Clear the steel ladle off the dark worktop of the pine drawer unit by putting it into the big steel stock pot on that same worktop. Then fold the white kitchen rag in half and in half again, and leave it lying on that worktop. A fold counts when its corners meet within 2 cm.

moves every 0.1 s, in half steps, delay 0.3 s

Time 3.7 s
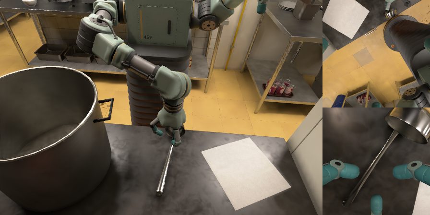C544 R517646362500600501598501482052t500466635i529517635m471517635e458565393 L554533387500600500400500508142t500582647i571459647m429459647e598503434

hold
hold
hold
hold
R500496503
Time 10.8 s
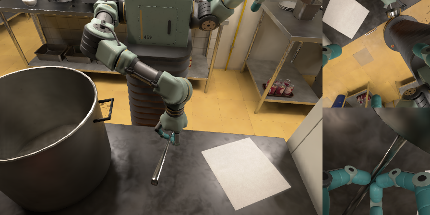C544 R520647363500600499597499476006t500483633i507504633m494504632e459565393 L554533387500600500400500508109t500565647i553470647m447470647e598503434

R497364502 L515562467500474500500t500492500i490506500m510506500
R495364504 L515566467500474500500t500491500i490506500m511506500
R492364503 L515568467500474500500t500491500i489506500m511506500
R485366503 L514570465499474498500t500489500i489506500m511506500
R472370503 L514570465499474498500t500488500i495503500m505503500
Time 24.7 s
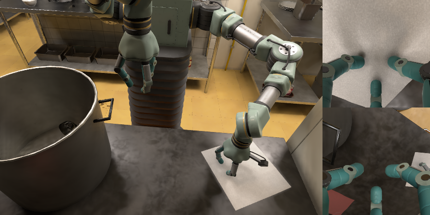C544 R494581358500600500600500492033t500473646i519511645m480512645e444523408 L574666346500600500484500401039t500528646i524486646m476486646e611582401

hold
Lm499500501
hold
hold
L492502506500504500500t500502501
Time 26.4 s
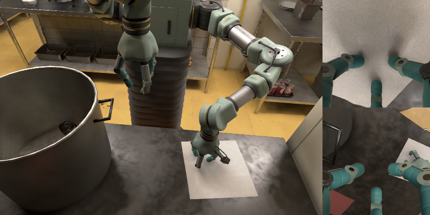C544 R493581358500600500600500492040t500472647i524514647m476514647e443523408 L547666353500600500454500411040t500528647i525486647m476486646e599582393

hold
hold
Li499499501
hold
hold
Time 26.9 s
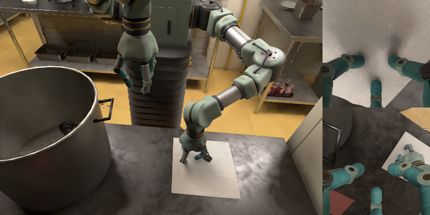C544 R493581358500600500600500492040t500472647i524514647m476514647e443523408 L537666355500600500444500417040t500528647i525486647m476486647e593582391

R519518499 L505476504i499500500m498500501
R541540492 L516450501
R564566486 L552442490m499500500
R576582482 L588454481m501500499
R579596483 L616474476i501500500
R576606485 L625488472
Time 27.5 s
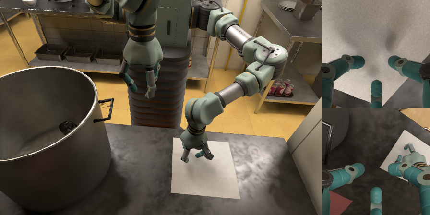C544 R498585356500600501600500492040t500472647i524514647m476514647e446525406 L539661355500600500443500418041t500528647i524486647m474486648e594580391

R562612487 L622494474
R550616491 L611496477
R539620492 L594498479
R531624495 L577502484
R522626496 L556508489
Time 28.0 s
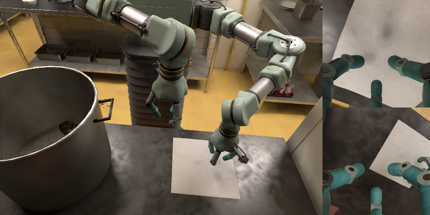C544 R515608352499600501600501492040t500472647i524514647m476514647e460540399 L565657349500600500443500418040t500528647i525486647m475486647e608576399

R514626499 L535512494
R508620501 L516510498
R502612503
R498598504 L500498503
R496582505
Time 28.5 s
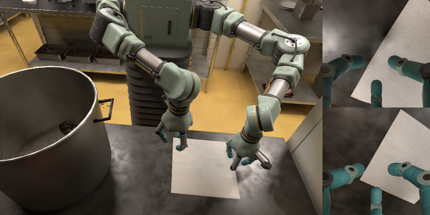C544 R521637350500600501600501492040t500472647i524514647m476514647e468559395 L579659346500600500443500418041t500528647i525486647m475486647e615576403

R498560504
R498542504
R498524504
hold
hold
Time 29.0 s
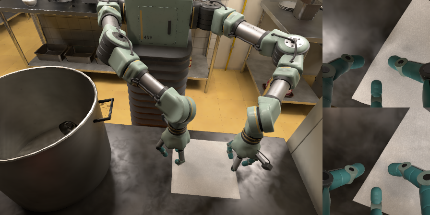C544 R521657350500600501600500492040t500472647i524514647m476514647e470574394 L580660346500600500443500418041t500528647i525486647m475486647e615577403

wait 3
L497498502
R496496505 L495498504
hold
hold
R498496504 L497496502
hold
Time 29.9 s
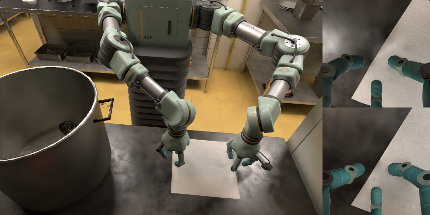C544 R521659350500600500600500492040t500472647i524514647m476514647e471576394 L580660346500600500443500418041t500528647i525486647m475486647e615577403

hold
R498508501 L499506498
R499518498497500500500 L499518496
R498528497 L499526496
R498528497 L499526498
R498526501500498500500 L500522500
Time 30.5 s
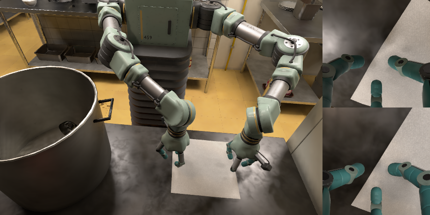C544 R521660350500600500600500492040t500472647i524514647m476514647e471576394 L579661345500600500443500418041t500528647i525486647m475486647e614577403

R500520503 L500516503
L500508503
hold
R496502505
Li499500500
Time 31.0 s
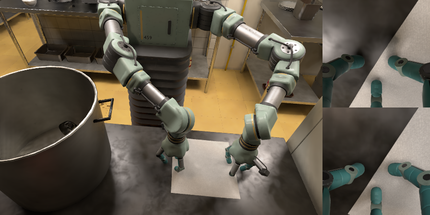C544 R522666349500600500600500493040t500472647i524514647m476514647e473582395 L580666345500600500443500418040t500528647i525486647m475486646e613581402

hold
Rt500505500i497498500m504498500 Lt500495500i496502500m504502501
R498502504i496498500 L497502502i495503500m504502500
R500500503t500505500i496498500m504498500 L495502504t500495500i495503500m504502500
R500500503t500505500i496498500m504498500 L495504504t500495500i495503500m505503500
R500500503t500505500i496498500m504498500 L495504504t500495500i495503500
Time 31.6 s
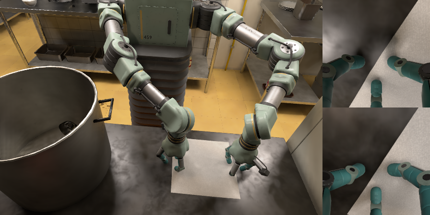C544 R522666349500600500600500493036t500474647i523513646m477513646e473582395 L580666345500600500443500418037t500526647i523487647m477487647e613581402

R501500504t500505500m504498500 L494504505t500495500i495503500m504502500
R502500503t500505500i497498500m504498500 L494504505t500495500i495503500m504502500
R502500503t500505500i497498501m504498501 L494504505t500495500i495503500m504502500
R502500503t500505500i497498501m504498501 L494502505t500495500i495503500m504503500
R502500503t500505500i496498500m504498500 L494504505t500495500i495503500m504503500
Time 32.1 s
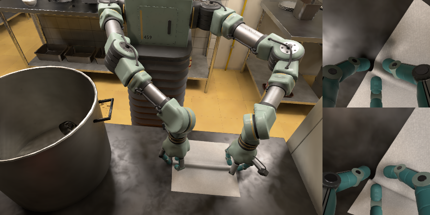C544 R522666349500600500600500493023t500482647i517510646m483510646e474583395 L579666344500600500443500418022t500518647i516491647m483490646e612581401

R502502506t500505500i495498500m505497500 L494504505t500495500i495503500m504503500
R502502506t500505500i496498500m505497500 L494504505t500495500i495503500m504502500
R501502504t500505500i496498500m504498500 L492504506t500495500i495503499m504502500
R502502503t500506500i496498500m504498500 L492504506t500495500i495503499m504502500
Rt500506499i496498500m505498500 L492504506t500495500i494504499m504503500
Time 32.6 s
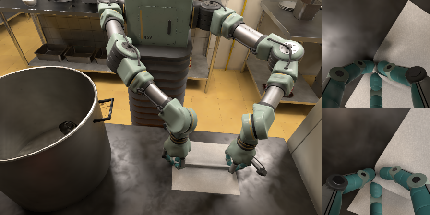C544 R524666349500600500600500493008t500490647i512507646m489506646e476583396 L578666344500600500443500418007t500510646i509495647m489493646e612581401

R501504504t500507499i496498500m505497500 Lt500500499i498502499m504503500
Rt500502498i495497499m501499499 Lm505504499
Ri494496499
R499506506t500505497i497498498m504498498 Lt500485493i483510489m514509490
Rt500517492i484491490m518490490 Lt500474485i470517476m526516477
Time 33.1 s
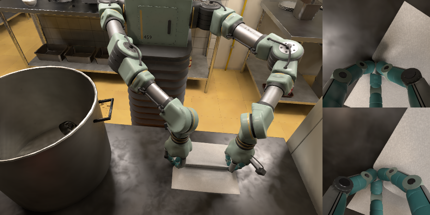C544 R524666349500600499600500493002t500493649i509505648m492505648e477583396 L577666345500600499443500418003t500509648i508495648m492494648e611581401

Rt500528484i472485477m530483477 Lt500467477i462521463m534521465
Rt500534475i464480465m537478464 Li463522464
Lm534521466
Rm536478465
Rt500532476
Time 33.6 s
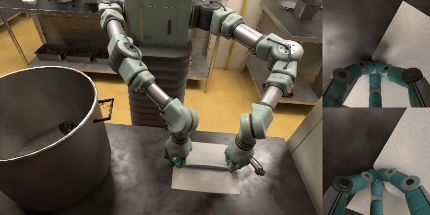C544 R524666348500600499600500493000t500494648i507505647m493505647e477583396 L577666345500600500443500418001t500508647i507495647m494494646e611581401

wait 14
R499500506 L498500504
R497484507 L499484506
R497464507 L498462504
R496438505 L500438503500498500500
R496422505 L498422504
R497416507 L497416507
R497418507 L498416504
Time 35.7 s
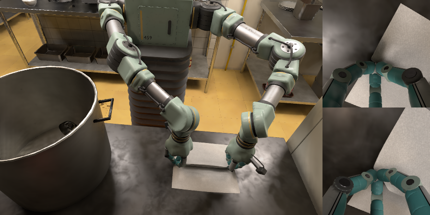C544 R525663349500600500600500493000t500494648i507505647m493505647e476582396 L577663345500600500443500418000t500508647i507495647m494494646e612580401

R496422505 L500422503
R497428502 L498428501
R497440502 L497440502
R496454505 L497454502
R496472505 L498472504
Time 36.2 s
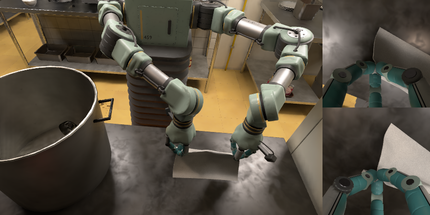C544 R524646349500600499600500493000t500494648i508505647m493505647e473569395 L577646345500600500444500417000t500508647i507495647m494494646e614570403

hold
hold
hold
hold
hold
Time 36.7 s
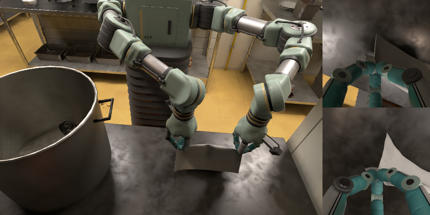C544 R524638349500600500600500493000t500494648i508505647m493505647e472563395 L577638345500600500444500417000t500508647i507495647m494494646e614565403

hold
hold
hold
hold
hold
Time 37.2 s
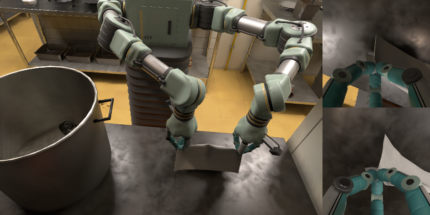C544 R524638349500600500600500493000t500494648i508505647m493505647e473563395 L577638345500600500444500417000t500508647i507495647m494494646e614565403

hold
hold
hold
hold
R497508527 L500508524
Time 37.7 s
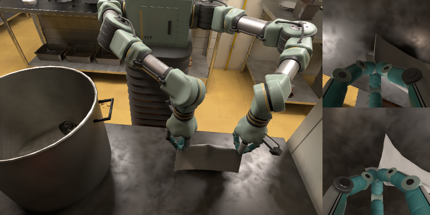C544 R524638349500600500600500493000t500494648i508505647m493505647e473563395 L577638345500600500444500417000t500508647i507495647m494494646e614565403

R499520550 L504520546
R501532566 L507532564
R500540569 L506540567
R501548566 L505548565
R500552562 L504552561
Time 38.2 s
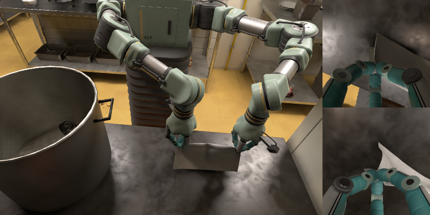C544 R524641354500600500600500493000t500494648i508505647m493505647e470563395 L577641349500600500444500417001t500508647i507495647m494494646e617566405

R502556558 L502554558
R502558558 L504556556
R501558556 L504556556
R498554556 L501554556
R487548551 L487548551
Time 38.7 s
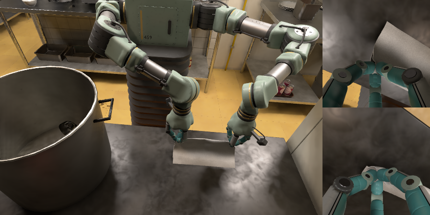C544 R525653367500600499600500493000t500494648i508505647m493505647e466565394 L578653363500600500444500417001t500508647i507495647m494494646e624572412

R474538543 L472538543
R464524528 L462522530
R463510517 L463510517
R473500507 L476500508
L488498504
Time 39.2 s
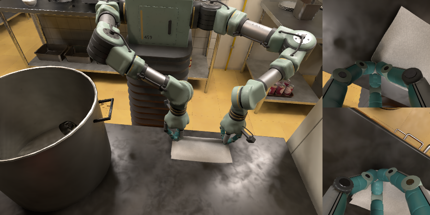C544 R523664378500600500600500493000t500494648i508505647m493505647e463571393 L576664374500600500444500417001t500508647i507495647m494494646e627578415

hold
hold
hold
hold
hold
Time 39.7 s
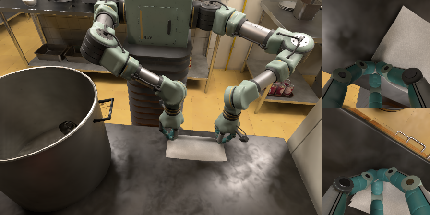C544 R519665379500600500600500493000t500494648i508505647m493505647e459571392 L572665375500600500444500417001t500508647i507495647m494494646e625580413

hold
R498498501
hold
hold
hold
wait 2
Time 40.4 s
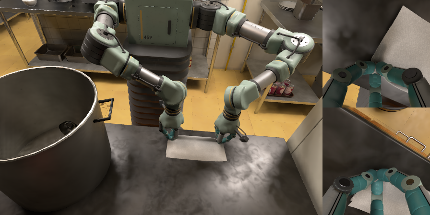C544 R519665379500600500600500493000t500494648i508505647m493505647e459571392 L572665375500600500444500417001t500508647i507495647m494494646e625580413

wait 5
R498476501497500500500 L498476501497500500500
R498452501494500499500 L498452501496500501500
R497424500493500500500 L497422500493500500500e511460509
R497408500491500501500 L499406498491500501500e509452513
R496400491490500500500 L496398491490500500500
R496402481488500501500 L496402481488500501500
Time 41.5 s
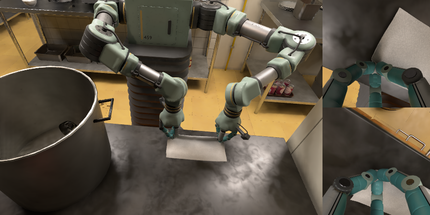C544 R519660378500600498600500493000t500494648i508505647m493505647e459568392 L573660374500600498444498417001t500508647i507495647m494494646e626578414

R492412459488500501500 L494412457488500501500
R492426437487500502500 L492426437487500499500
R488450418488500501500 L488450418487500499500
R487472406488500501500 L486470409488500501500
R486488402488500501500 L486488402488500501500
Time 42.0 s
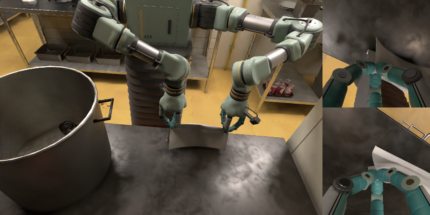C544 R519640373499599489600500493000t500494648i508504647m493505647e457553395 L572640369499599490444491418001t500508647i507495647m494494646e628568417

R486496402488500501500 L488494401488500501500
R487498403488500501500 L487498403488500501500
R488498408488500501500 L488498408488500501500
R488498418490500500500 L488498418490500500500
R489498429490500500500 L489498429490500500500
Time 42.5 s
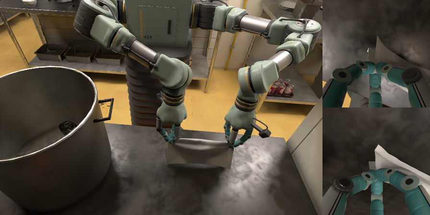C544 R516635351498598481600500493000t500494648i507503646m493505647e458552395 L570635347498598481444484419000t500508647i507495647m494494646e621565409

R491498447 L490496445
R493498463493500500500 L495496462494500499500
R494498482 L496496481
L498498494497500500500
hold
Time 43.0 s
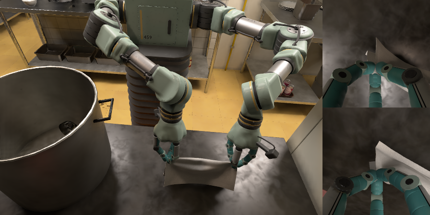C544 R514635333498597475600500493000t500494648i507503646m493505647e464559394 L568635329498597476444479420000t500508647i507495647m494494646e611567401

R498496504
hold
hold
hold
hold
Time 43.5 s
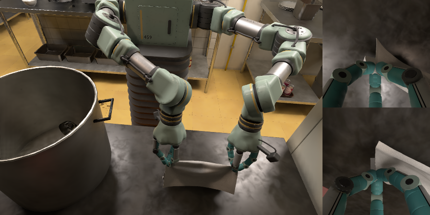C544 R514635331498596474600500493000t500494648i507503646m493505647e465560394 L568635327498597474444478420000t500508647i507495647m494494646e610568400

hold
hold
hold
hold
hold
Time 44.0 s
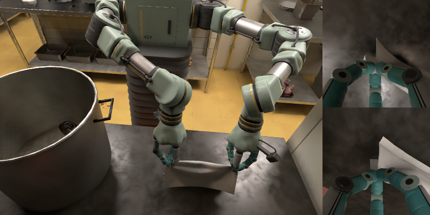C544 R514635331498596474600500493000t500494648i507503646m493505647e465560394 L568635327498597474444478420000t500508647i507495647m494494646e610568400

hold
hold
hold
hold
hold
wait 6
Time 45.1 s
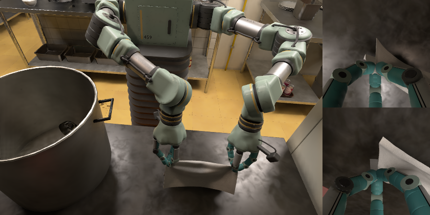C544 R514635331498596474600500493000t500494648i507503646m493505647e465560394 L568635327498597474444478420001t500508647i507495647m494494646e610568400

hold
hold
hold
hold
hold
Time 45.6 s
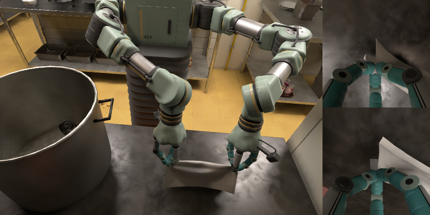C544 R514635331498596474600500493000t500494648i507503646m493505647e465560394 L568635327498597474444478420001t500508647i507495647m494494646e610568400

hold
hold
hold
hold
hold
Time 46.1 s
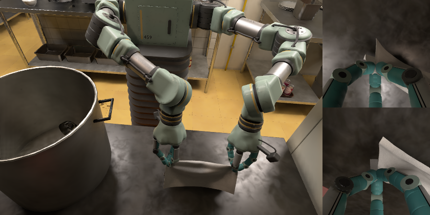C544 R514635331498596474600500493000t500494648i507503646m493505647e465560394 L568635327498597474444478420001t500508647i507495647m494494646e610568400

hold
hold
hold
hold
hold
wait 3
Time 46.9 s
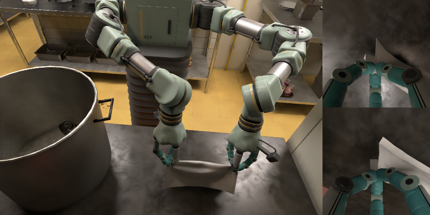C544 R514635331498596474600500493000t500494648i507503646m493505647e465560394 L568635327498597474444478420001t500508647i507495647m494494646e610568400

hold
hold
hold
hold
hold
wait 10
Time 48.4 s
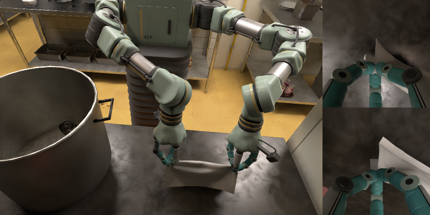C544 R514635331498596474600500493000t500494648i507503646m493505647e465560394 L568635327498597474444478420001t500508647i507495647m494495646e610568400

hold
hold
hold
hold
hold
